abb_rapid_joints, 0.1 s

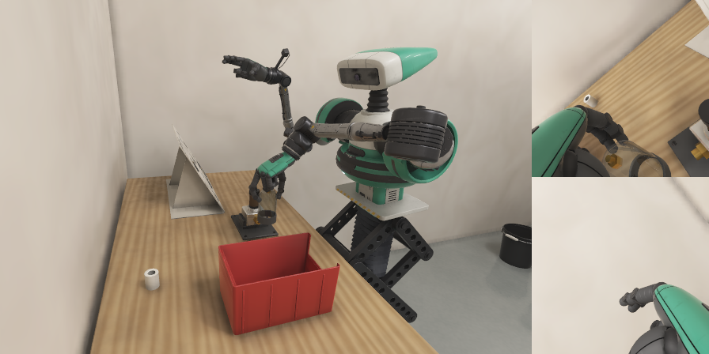R joints 19 55 43 136 -116 59 -92, 422 -319 521, 71 70 -6, 67 -65 37, 96, tips 15 -12 123, 23 106 124, 6 106 125, -10 40 66, -21 39 60. L joints 117 41 -104 130 65 -79 91, 424 55 163, 0 1 -100, -100 3 0, 46, tips 14 -16 124, 24 -78 125, 5 -77 125, -10 -43 56, -22 -42 51. Torso joints 259. Base. Camera 719 833 511, -32 -89 -33, -94 33 4
T_ROB_R: MoveAbsJ [19.1,54.8,42.7,136.0,-116.0,58.9,-92.1], vmax, fine, tool0;
T_ROB_R: g_MoveTo 96.0;
T_ROB_R: Set_thumb [15.1,-12.3,123.0];
T_ROB_R: Set_index [23.2,105.5,124.3];
T_ROB_R: Set_middle [6.1,106.3,125.3];
T_ROB_R: Set_ring [-10.3,39.8,66.0];
T_ROB_R: Set_little [-21.3,39.0,59.9];
T_ROB_L: MoveAbsJ [117.5,41.4,-103.9,129.8,65.2,-78.9,90.8], vmax, fine, tool0;
T_ROB_L: g_MoveTo 46.5;
T_ROB_L: Set_thumb [14.5,-16.0,124.3];
T_ROB_L: Set_index [24.0,-77.8,125.4];
T_ROB_L: Set_middle [5.5,-77.2,125.0];
T_ROB_L: Set_ring [-9.8,-42.8,56.0];
T_ROB_L: Set_little [-21.6,-41.6,50.7];
Set_torso [258.8];
Set_base [0.0,0.0,0.0];

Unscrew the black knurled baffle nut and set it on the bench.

T_ROB_R: MoveAbsJ [19.1,54.8,42.7,136.0,-116.1,59.0,-92.1], vmax, fine, tool0;
T_ROB_R: Set_thumb [14.9,-12.0,123.1];
T_ROB_R: Set_index [23.1,105.7,124.2];
T_ROB_R: Set_ring [-10.4,39.9,65.7];
T_ROB_R: Set_little [-20.6,38.5,60.5];
T_ROB_L: MoveAbsJ [115.4,51.6,-106.4,133.3,61.7,-70.2,77.7], vmax, fine, tool0;
T_ROB_L: g_MoveTo 31.7;
T_ROB_L: Set_thumb [16.6,-40.4,119.3];
T_ROB_L: Set_index [22.7,-64.9,123.4];
T_ROB_L: Set_middle [5.5,-66.2,122.1];
T_ROB_L: Set_ring [-10.1,-42.3,56.3];
T_ROB_L: Set_little [-21.0,-41.1,51.0];
Set_base [0.1,0.0,0.0];
